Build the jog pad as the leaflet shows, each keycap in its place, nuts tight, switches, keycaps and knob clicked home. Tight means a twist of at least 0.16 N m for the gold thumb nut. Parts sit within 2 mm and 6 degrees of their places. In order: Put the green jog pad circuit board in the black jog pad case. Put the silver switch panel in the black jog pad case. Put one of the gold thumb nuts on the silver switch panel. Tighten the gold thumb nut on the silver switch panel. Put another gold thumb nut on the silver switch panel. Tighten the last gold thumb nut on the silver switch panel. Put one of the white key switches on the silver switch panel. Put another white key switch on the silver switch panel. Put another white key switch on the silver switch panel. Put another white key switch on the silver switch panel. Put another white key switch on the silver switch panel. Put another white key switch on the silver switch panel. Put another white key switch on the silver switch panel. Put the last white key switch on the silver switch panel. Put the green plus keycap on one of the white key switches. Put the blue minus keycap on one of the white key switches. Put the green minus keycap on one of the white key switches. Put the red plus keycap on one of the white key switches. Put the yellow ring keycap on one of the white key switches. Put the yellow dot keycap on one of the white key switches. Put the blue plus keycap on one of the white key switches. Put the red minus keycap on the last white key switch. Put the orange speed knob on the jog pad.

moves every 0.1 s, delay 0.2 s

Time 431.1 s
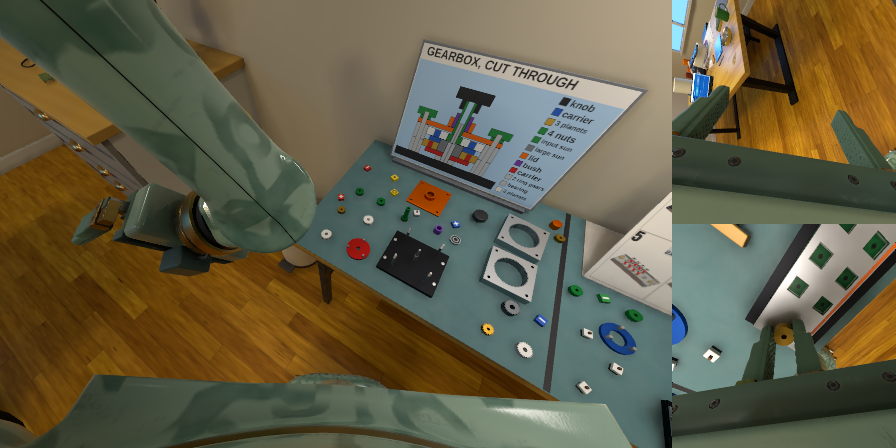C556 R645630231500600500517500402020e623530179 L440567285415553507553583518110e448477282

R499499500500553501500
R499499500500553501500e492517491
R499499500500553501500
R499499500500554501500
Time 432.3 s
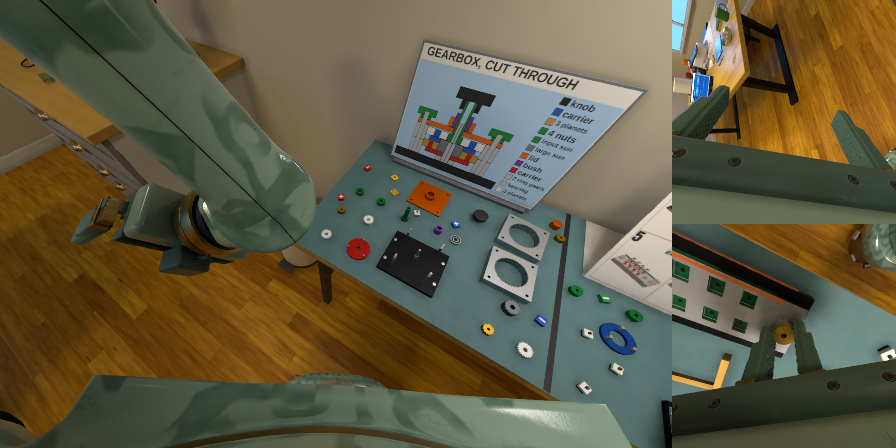C556 R645630231500600500400500491021e617545172 L440567285415553507553583518110e448476282

R500499499500531500500
R500499499500518500504
hold
hold
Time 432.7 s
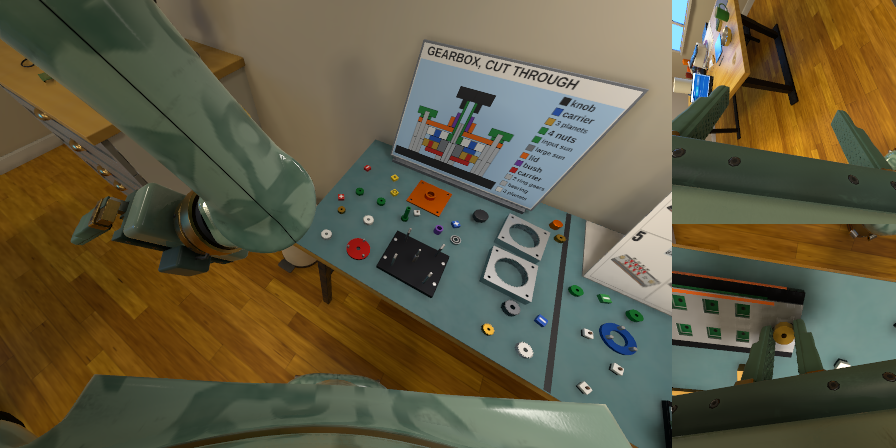C556 R645630231500600500403500523021e615548171 L440567284415553507553583518110e448476281

hold
hold
R500499500500500500510
R500499500500500500507
hold
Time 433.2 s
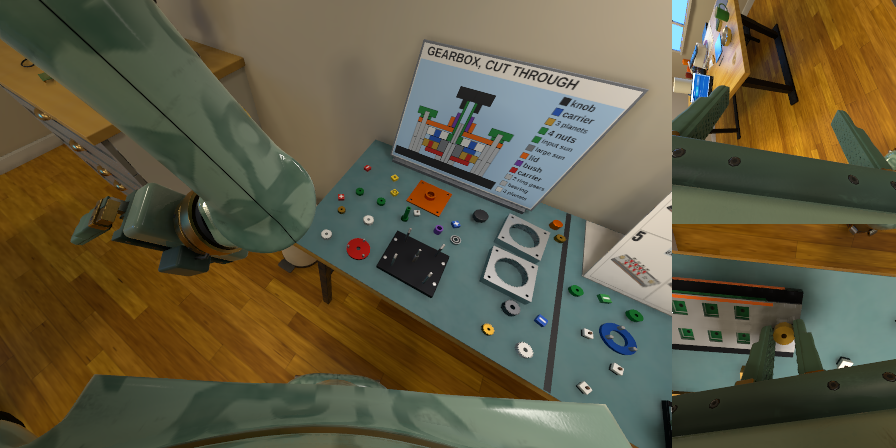C556 R645630231500600500403500524031e615549170 L440567284415553507553583518110e448476281

hold
R500500500500490500500
R500500500500472500500
R500500500501460499500
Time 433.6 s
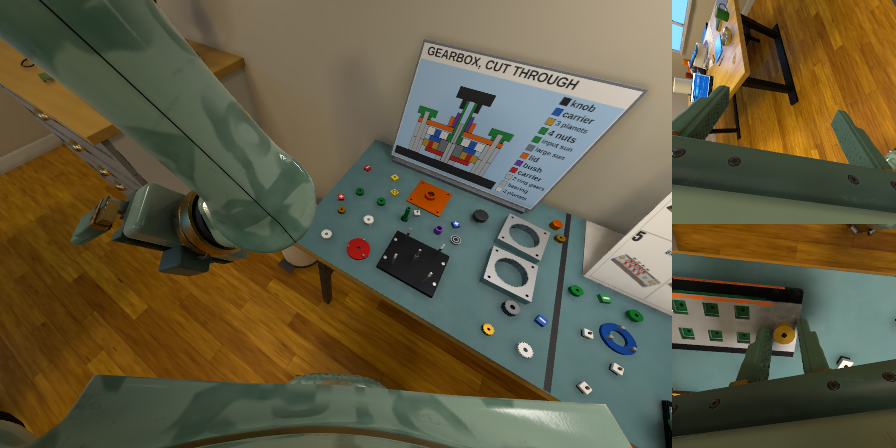C556 R645630231500600500403500523028e615549170 L440567284415553507553583518110e448476281

R499500500501456499500e505487503
R499499500500456499500
R500499500500456499500
R500500500500456499500e507486507
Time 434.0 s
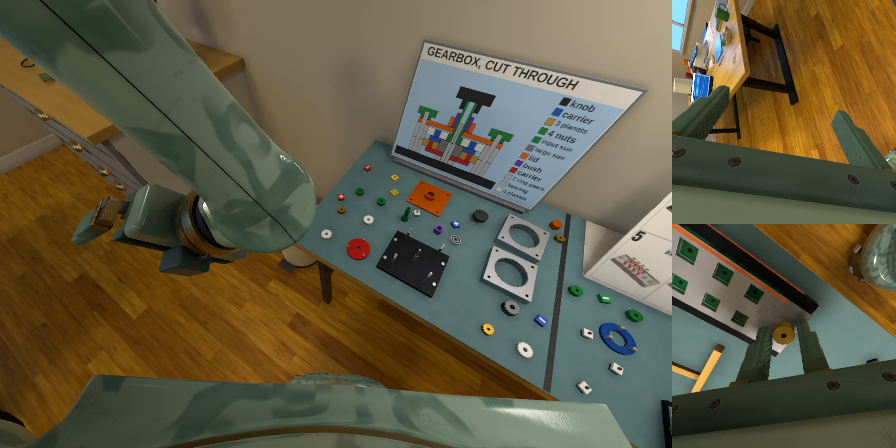C556 R645630231500600501406500467028e617544172 L440567285415553507553583518110e448477282

R500500500500456499500
R500499499500465500500
R500499499500482500500
hold
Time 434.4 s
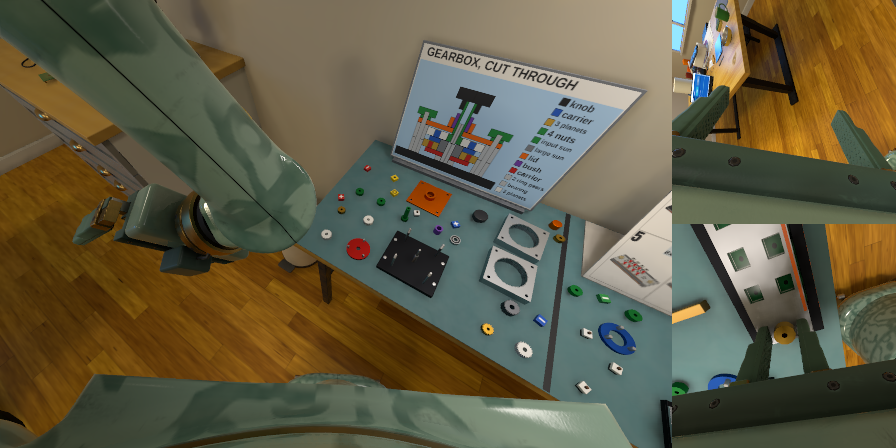C556 R645631231500600500444500417028e620537175 L440567285415553507553583518110e448477282

hold
R500500500501501500493
hold
R500500500500500500493
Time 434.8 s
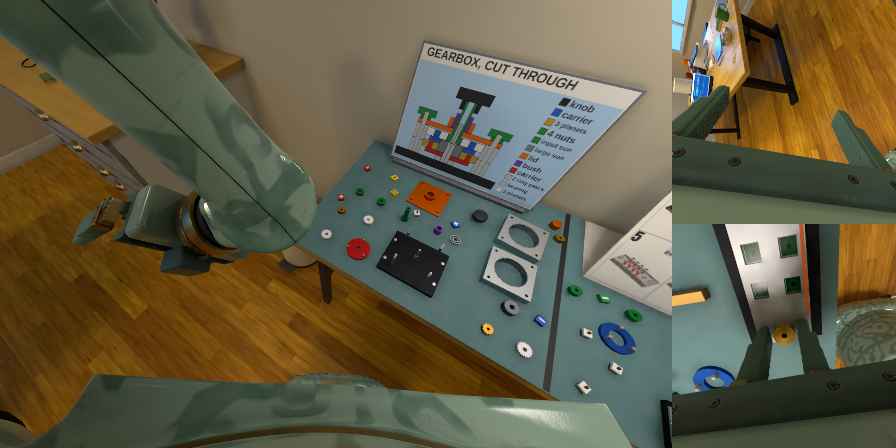C556 R645630231500600500452500412028e621536176 L440567285415553507553583518110e448477282

hold
R500499500500502500500
R500499500500513500500e497507497
R500499500500524500493
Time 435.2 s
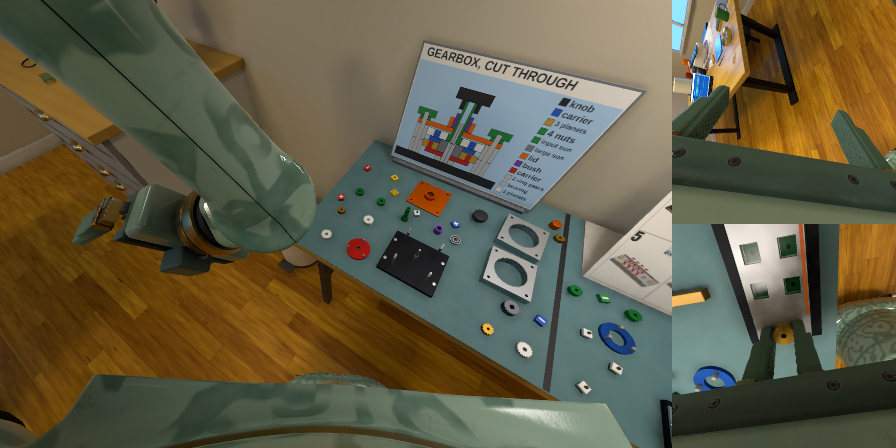C556 R645631231500600500452500412020e621536176 L440567285415553507553583518110e448477282

R499499500500530501504
R499499500500530501500
R500500500500520500500
R500500499500508500504
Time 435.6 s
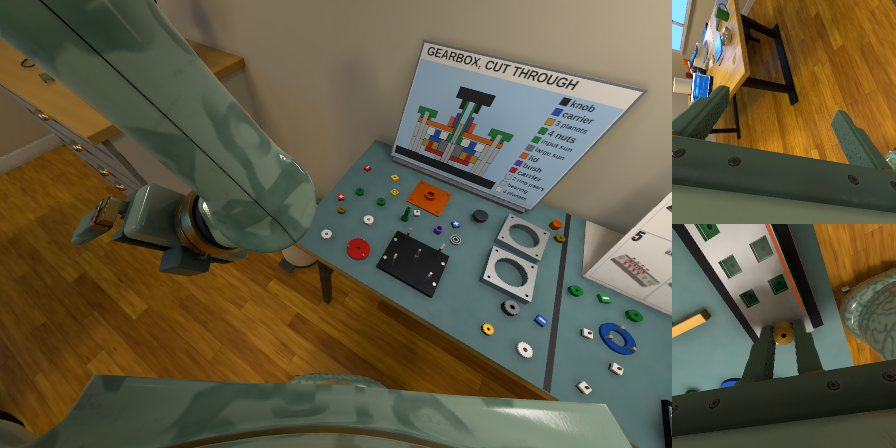C556 R645630231500600500426500433021e620538174 L440567285415553507553583518110e448477282

hold
hold
hold
hold
R500500499500518500500e497509498
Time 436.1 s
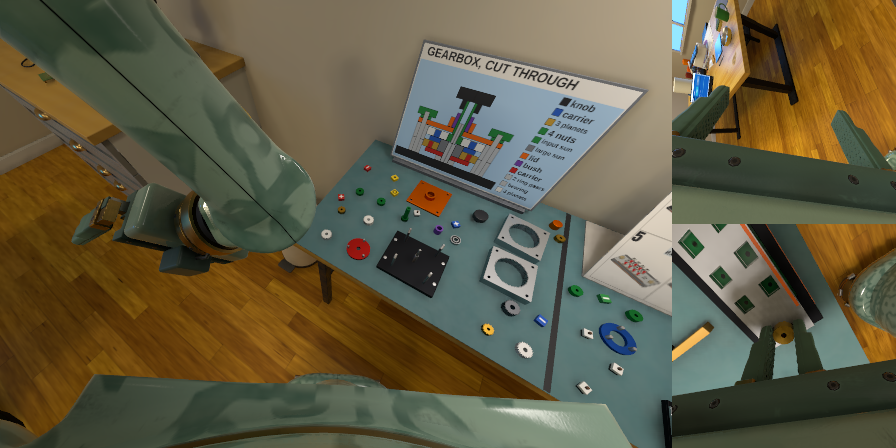C556 R645630231500600501418500443021e619539173 L440567285415553507553583518110e448477282

R500500499500533501500
R499500500500526501500
R499500500500510500500
hold
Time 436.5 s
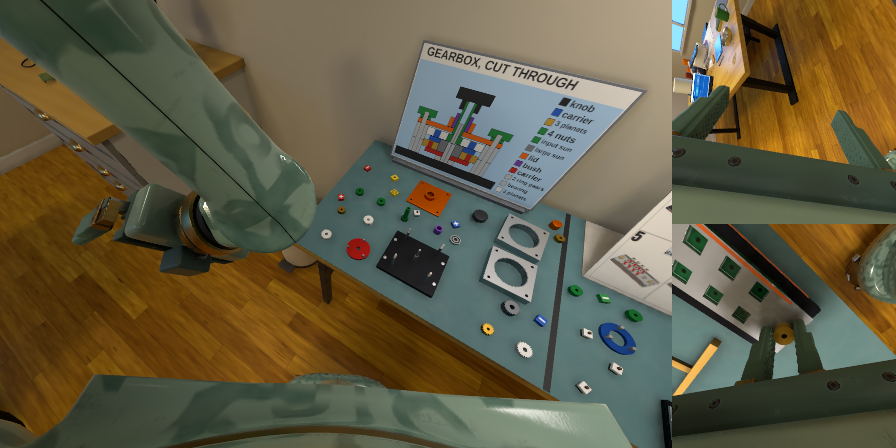C556 R645630231500600501405500469021e618542172 L440567285415553507553583518110e448477282

hold
R499499500500500500510
R499499500500500500508
hold
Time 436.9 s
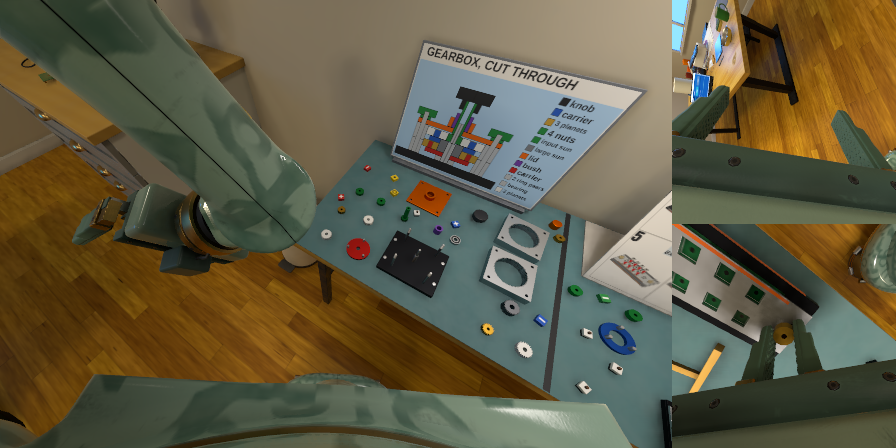C556 R645630231500600501404501473020e618543172 L440567285415553507553583518110e448477282

R500500500500499500500
hold
hold
hold
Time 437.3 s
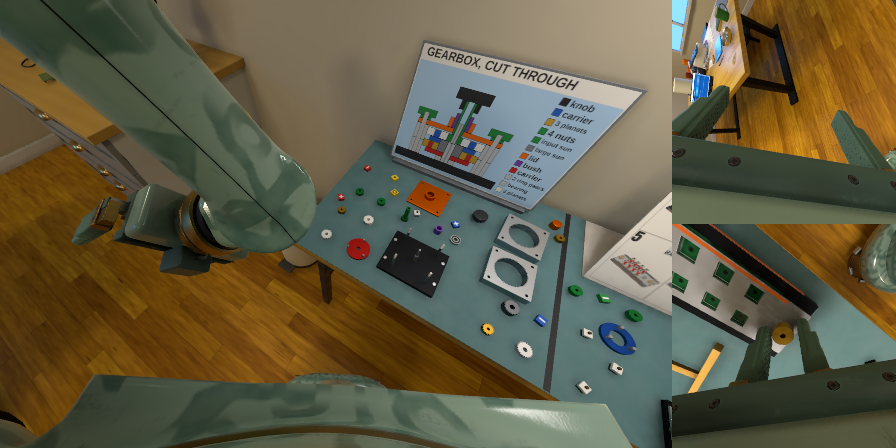C556 R645630231500600501404500472028e618543172 L440567285415553507553583518110e448477282

R500487499
R499476502500498500500e497491496
R492474514500488500500
R485479529500477500500
R480488541499470500500
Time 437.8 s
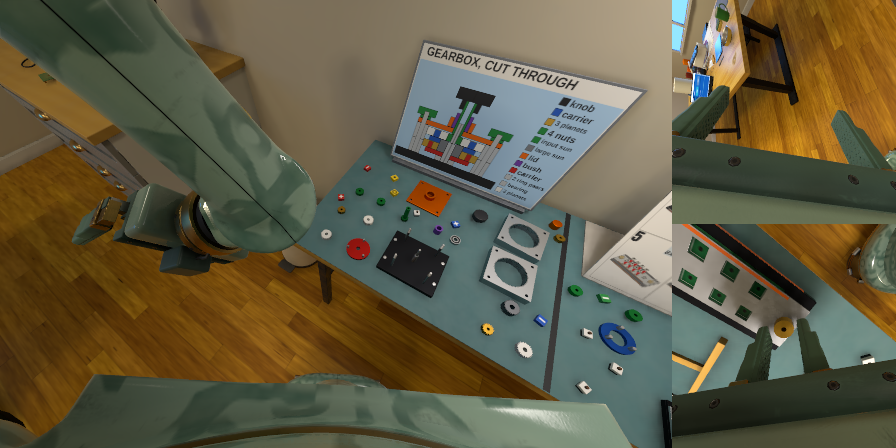C556 R645625232500600501404500471028e617541171 L440567285415553507553583518110e448477282

R478497544499469500500
R482501537500475500500e520502529
R487503525501483500500
R493502513501491500500
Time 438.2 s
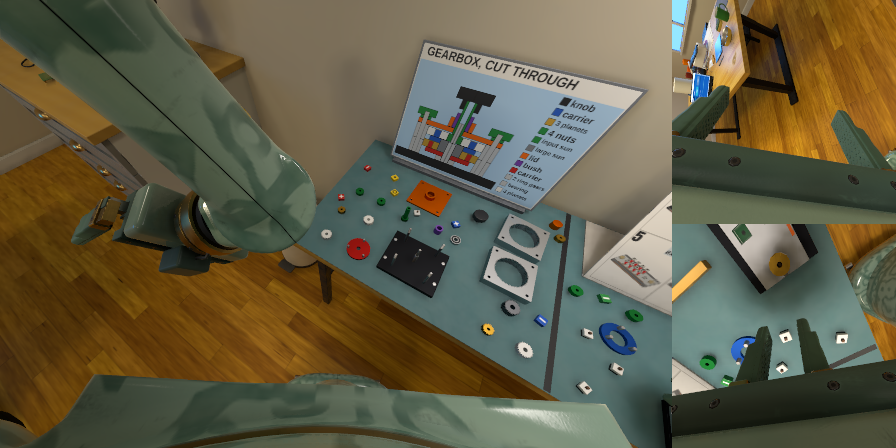C556 R638620247500600500422500437028e625536181 L440567284415553507553583518110e448476281

hold
hold
hold
R500508499500502500500
